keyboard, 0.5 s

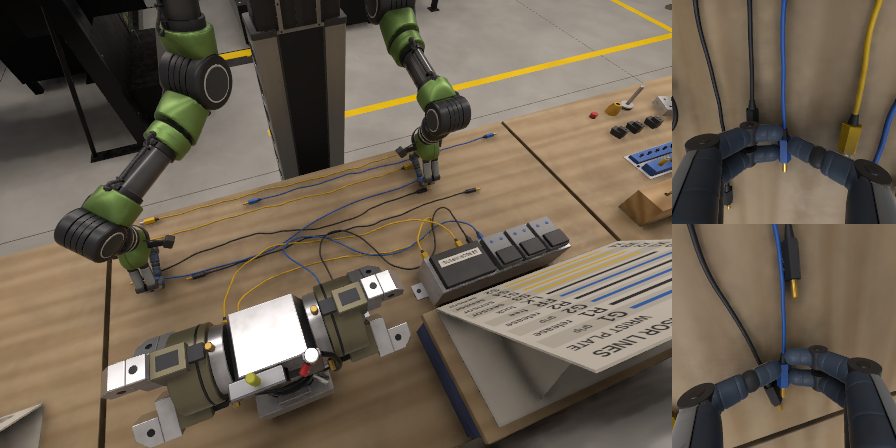R -422 683 296, 6 98 -21, 28 -22 -93, 4, tips 0 -11 128, 12 9 130, -12 11 130. L 234 683 597, 7 98 -21, -28 22 94, 5, tips 0 12 128, 12 -10 130, -12 -11 130. Base. Camera 691, -1 84 55, 100 1 0

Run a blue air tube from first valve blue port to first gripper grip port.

R> r9 w2 x4 thumb 0 2 -1 index 0 -2 -1 middle 0 -1 -1 L> a1 r9 w1 x5 thumb 0 -3 -2 index 0 2 -1 middle 0 3 -1
